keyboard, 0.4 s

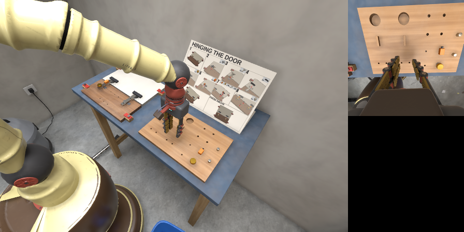R 11 575 420, -1 100 1, 78 1 -62, 39. Base. Camera 642, 2 76 65, 100 -2 0

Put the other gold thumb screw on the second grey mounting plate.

> d52 f1 s74 e1
